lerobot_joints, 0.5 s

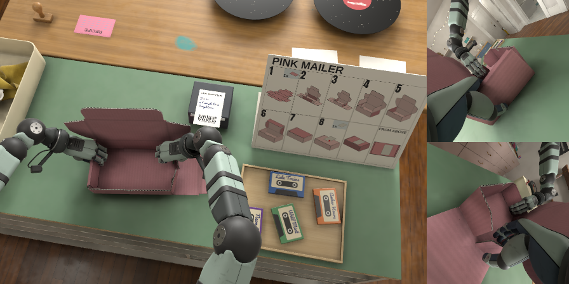R joints 114 22 27 65 -7 -50 -101, 615 -152 34, 19 2 -98, -7 100 0, 36, tips 13 15 104, 18 64 105, 4 63 105, -11 63 102. L joints 98 16 43 46 -7 -65 -92, 607 71 20, -3 -20 -98, 9 98 -20, 6, tips 13 -32 103, 17 -51 104, 4 -50 104, -11 -50 101. Torso joints 618. Base. Camera 224 -263 1100, 38 0 -92, 1 -100 1
{"right_j1.pos": 113.8, "right_j2.pos": 21.9, "right_j3.pos": 27.5, "right_j4.pos": 65.1, "right_j5.pos": -7.5, "right_j6.pos": -49.6, "right_j7.pos": -100.5, "right_grip.pos": 44, "right_thumb_x.pos": 12.8, "right_thumb_y.pos": 15.2, "right_thumb_z.pos": 104.3, "right_index_x.pos": 18.0, "right_index_y.pos": 63.6, "right_index_z.pos": 105.3, "right_middle_x.pos": 3.8, "right_middle_y.pos": 63.1, "right_middle_z.pos": 105.2, "right_ring_x.pos": -10.9, "right_ring_y.pos": 63.2, "right_ring_z.pos": 102.2, "left_j1.pos": 98.3, "left_j2.pos": 15.5, "left_j3.pos": 43.0, "left_j4.pos": 46.2, "left_j5.pos": -7.5, "left_j6.pos": -64.9, "left_j7.pos": -92.0, "left_grip.pos": 7, "left_thumb_x.pos": 12.5, "left_thumb_y.pos": -32.3, "left_thumb_z.pos": 103.1, "left_index_x.pos": 17.1, "left_index_y.pos": -50.9, "left_index_z.pos": 104.5, "left_middle_x.pos": 3.6, "left_middle_y.pos": -50.3, "left_middle_z.pos": 104.0, "left_ring_x.pos": -10.6, "left_ring_y.pos": -50.0, "left_ring_z.pos": 101.3, "t1.pos": 617.9, "forward.pos": 0.0, "left.pos": 0.0, "turn_left.pos": 0.0}

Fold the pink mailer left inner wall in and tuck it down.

{"right_j1.pos": 120.0, "right_j2.pos": 25.5, "right_j3.pos": 26.2, "right_j4.pos": 76.9, "right_j5.pos": -4.2, "right_j6.pos": -44.0, "right_j7.pos": -95.4, "right_grip.pos": 44, "right_thumb_x.pos": 12.9, "right_thumb_y.pos": 14.9, "right_thumb_z.pos": 104.1, "right_index_x.pos": 17.9, "right_index_y.pos": 63.7, "right_index_z.pos": 105.3, "right_middle_x.pos": 3.9, "right_middle_y.pos": 63.0, "right_middle_z.pos": 105.2, "right_ring_x.pos": -10.9, "right_ring_y.pos": 63.2, "right_ring_z.pos": 102.1, "left_j1.pos": 98.3, "left_j2.pos": 15.6, "left_j3.pos": 43.1, "left_j4.pos": 46.2, "left_j5.pos": -7.6, "left_j6.pos": -65.0, "left_j7.pos": -92.0, "left_grip.pos": 0, "left_thumb_x.pos": 13.8, "left_thumb_y.pos": -40.5, "left_thumb_z.pos": 100.1, "left_index_x.pos": 16.9, "left_index_y.pos": -47.7, "left_index_z.pos": 103.4, "left_middle_x.pos": 3.6, "left_middle_y.pos": -48.2, "left_middle_z.pos": 103.2, "left_ring_x.pos": -10.6, "left_ring_y.pos": -49.7, "left_ring_z.pos": 101.3, "t1.pos": 618.0, "forward.pos": 0.0, "left.pos": 0.1, "turn_left.pos": 0.0}
